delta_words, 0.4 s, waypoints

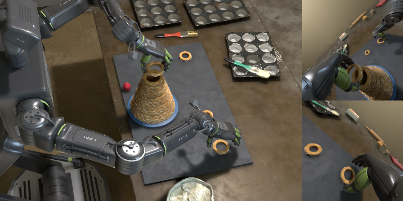R 265 1434 979, 2 100 1, 94 -2 33, 80, tips 15 -1 124, 21 94 126, 4 95 125, -13 95 122, -28 96 107. L 17 1243 1174, 3 100 0, -99 3 -14, 64, tips 14 -5 124, 21 -83 125, 4 -86 125, -13 -80 122, -28 -81 109. Base. Camera 2288, 0 77 63, 100 0 0

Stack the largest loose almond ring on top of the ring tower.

R up 1 away 1 tipaway 0 open 1t500500500i500501500m500500500r500500500l500500500 L left 6 down 15 near 6 tipaway 0 close 15t501491500i500505500m500504500r501502500l500500500 B499500500
